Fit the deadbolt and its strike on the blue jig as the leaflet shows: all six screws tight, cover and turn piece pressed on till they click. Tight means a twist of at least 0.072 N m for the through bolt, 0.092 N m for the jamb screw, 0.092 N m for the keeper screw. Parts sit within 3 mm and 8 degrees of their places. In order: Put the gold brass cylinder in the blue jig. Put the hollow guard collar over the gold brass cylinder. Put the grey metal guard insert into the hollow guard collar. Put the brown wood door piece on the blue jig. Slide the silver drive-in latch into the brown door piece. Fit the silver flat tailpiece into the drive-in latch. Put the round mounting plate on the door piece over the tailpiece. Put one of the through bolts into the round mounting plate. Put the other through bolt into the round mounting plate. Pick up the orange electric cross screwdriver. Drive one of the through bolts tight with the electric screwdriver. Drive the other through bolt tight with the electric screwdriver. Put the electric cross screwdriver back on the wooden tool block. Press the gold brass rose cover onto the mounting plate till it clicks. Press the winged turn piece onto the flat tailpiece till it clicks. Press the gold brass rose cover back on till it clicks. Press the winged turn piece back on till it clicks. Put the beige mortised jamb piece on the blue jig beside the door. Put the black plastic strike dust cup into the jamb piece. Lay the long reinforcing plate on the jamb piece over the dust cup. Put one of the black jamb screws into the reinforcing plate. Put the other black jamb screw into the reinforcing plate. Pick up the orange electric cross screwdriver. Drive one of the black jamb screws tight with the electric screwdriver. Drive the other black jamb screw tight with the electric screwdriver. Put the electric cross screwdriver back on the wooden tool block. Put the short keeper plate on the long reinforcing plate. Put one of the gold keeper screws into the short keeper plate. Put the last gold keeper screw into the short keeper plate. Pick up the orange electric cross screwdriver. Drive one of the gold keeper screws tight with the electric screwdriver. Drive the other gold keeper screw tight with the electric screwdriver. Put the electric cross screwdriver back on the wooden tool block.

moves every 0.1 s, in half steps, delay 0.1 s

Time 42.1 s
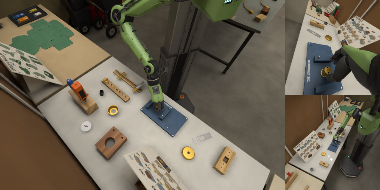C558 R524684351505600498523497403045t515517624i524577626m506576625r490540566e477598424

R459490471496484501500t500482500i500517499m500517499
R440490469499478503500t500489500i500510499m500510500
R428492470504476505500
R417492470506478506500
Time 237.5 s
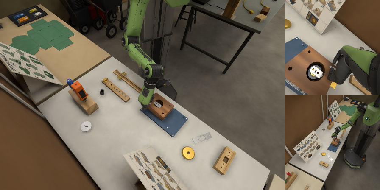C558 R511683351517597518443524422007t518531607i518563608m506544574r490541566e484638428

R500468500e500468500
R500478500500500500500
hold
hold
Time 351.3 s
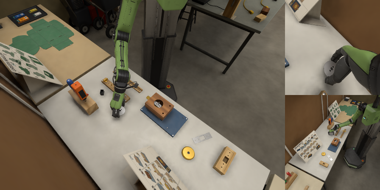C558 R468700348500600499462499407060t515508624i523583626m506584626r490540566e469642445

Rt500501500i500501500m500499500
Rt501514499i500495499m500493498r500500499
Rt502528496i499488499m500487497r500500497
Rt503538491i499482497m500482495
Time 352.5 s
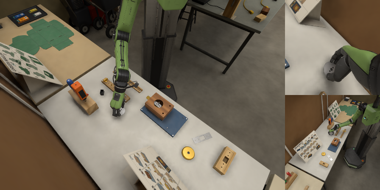C558 R468699348499600498463498407041t516519624i523574625m506577625r490541558e469642444

Rt500499500i500502500r500501501
Rt500498500m500498500r500500502
Rr500500503
Rt500497500i500502500m501499500r500499503
R497514505t500497501r500499503
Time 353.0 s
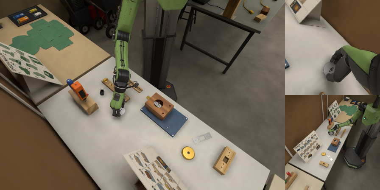C558 R468699348499600498463498407043t515518623i523575625m506577625r490541560e469642444

R499510504r500500503
R499508504r500500502
R499504504500502500500r500500502
R497500505
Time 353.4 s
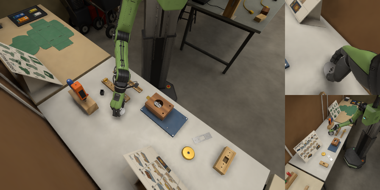C558 R468699348499600499463498407043t515518624i523577625m507577625r490541563e469642444

R497498503500502500500
R498496501t500499500i500499500m500498500
R498498501
Rt500498500i500503500m500503500
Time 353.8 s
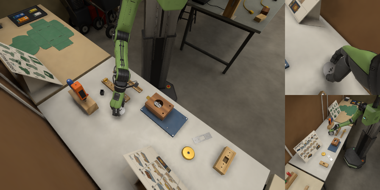C558 R468698348500600499462499408044t515516624i523576625m507575625r490541564e469642445

Rr500500502
hold
Rt500493500i500507500m500507500
R500498500502504499500t500485500i500515500m500515500
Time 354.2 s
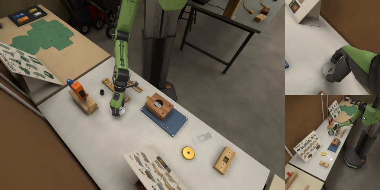C558 R468698348499600499462498408052t515514624i523581625m507581625r490540566e469642445

R499494496504506499500t500481500i500522500m500522500
R496486489502506499500t500480499i500520499m499521500
R495484483500504500500t500486499i500511499
R491486480500504500500
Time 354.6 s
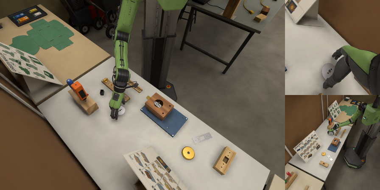C558 R467696347500600500459500409096t515492624i524605625m506604626r490541566e469641443

R490492476500504500500m500501500
R487498473500504500500
R488502475500504500500
R490502480
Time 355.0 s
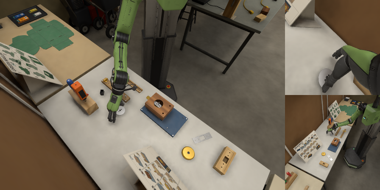C558 R465695341500600500456500410096t515488623i524606624m506606625r490541566e469640437

R492502488500502500500
hold
R497500499
hold
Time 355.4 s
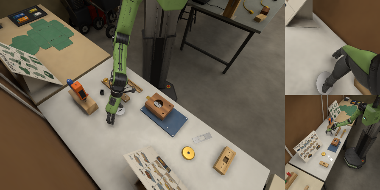C558 R464696339500600500455500411096t515488623i524606624m506606625r490541566e470640435

hold
Rt499490496i498500500m498488501
Ri498489503m498484501
Ri500485504m497485501
Ri502484503m499485499
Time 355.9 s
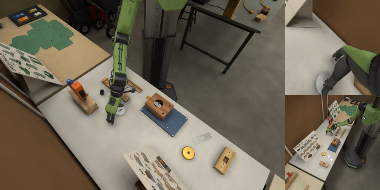C558 R464696339500600500455500411096t514479619i522596627m504592627r490541566e470640435

Ri502484502m499485498
Ri500484501m500485498
Ri499484500m500486496
Ri499484499m501487497
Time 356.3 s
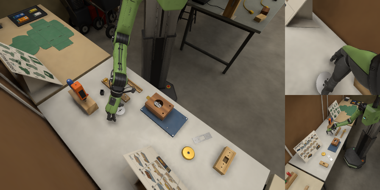C558 R464696339500600500455500411081t514478619i523576629m503573624r490541566e470640435

Ri499484498m501488497
Ri498485497m501489498
Ri498486496m501489497
Ri499490496m500490496
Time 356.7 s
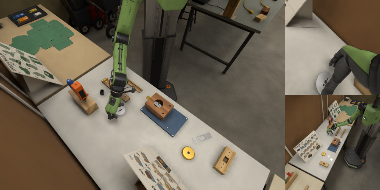C558 R464696339500600500455500411064t514478619i521556626m504558620r490541566e469640435

Ri500493497m500490496
Ri500495497m500490496
Ri499495497m501492496
Ri499496497m501495498
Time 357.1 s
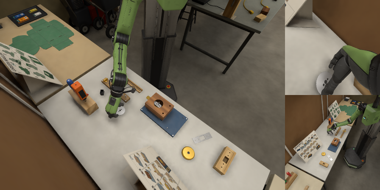C558 R464696339500600500455500411053t514478619i521547621m505545615r490541566e470640435

Ri500496497
Ri500497497
Ri500497497
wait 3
Rt499493496i500498497
Rt499492496
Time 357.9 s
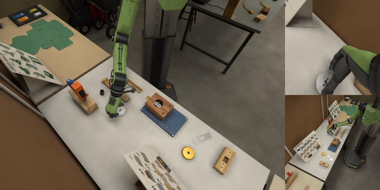C558 R464696339500600500455500411050t514477618i520542616m505543614r490541566e470640435

Rt499493496
hold
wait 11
Ri500503502
Rt501504503i502516510m500509505r500499505
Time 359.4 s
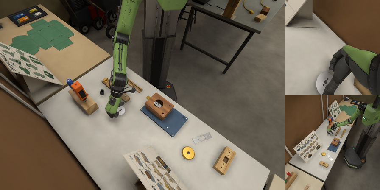C558 R464696339500600500455500411057t513469614i520540614m505543614r490541566e470640435

Rt501510506i503539515m501528512r499501525
Rt501514507i502549510m500544512r498527550
Rt501512505i499543501m498549505r498555549
Ri498529495m498536499r498563526
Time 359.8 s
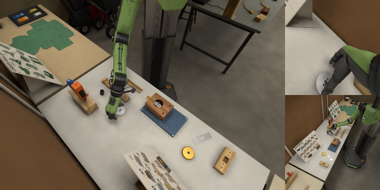C558 R464696339500600500455500411085t514481621i523585629m506579627r489552608e470640435

hold
hold
Rm500502500r500505499
Ri500503499
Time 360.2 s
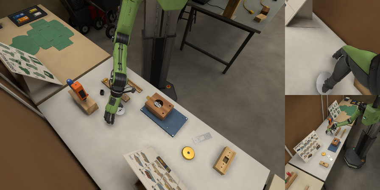C558 R464696339500600500455500411096t515487623i521603625m504605625r487605622e470640435

hold
hold
R501500502497502499500t500513502i500492501m500492500r500492500
R501500504497506497500t500516502i500488501m500488500r500488500
R502500508494508494500t500514501m500488500r500488500
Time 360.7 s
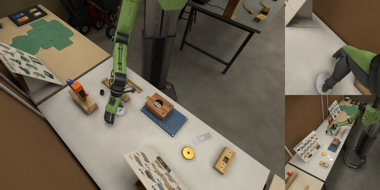C558 R464696340501600499454500411090t515495625i521598627m504602625r487602622e469640436

R502500512493510492500t500503499i500495498m500495500r500495500
R502502514493512490500t500502500i500501499m500495500r500495500
R502500514490514488500t500500499m499500500
R505500515490514488500t500506500i500498500m500498500
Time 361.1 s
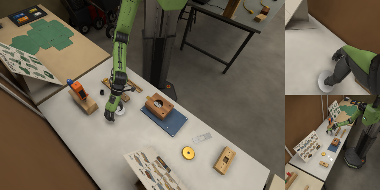C558 R464696341506600495448499414074t515503624i521591625m504593625r487593622e468640439

R505498515492512488500t500501500m500497500
R505498515492512488500t500504500i500498500m500497500
R505500515492512488500t500498500i500499500
R505500515492512488500
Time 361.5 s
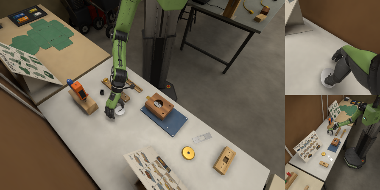C558 R466696344513598487440498420069t515506624i521590625m504590625r487590622e467641444

R505498515492512488500
R505496515492512488500
R507498515492512488500
R506498511495508491500
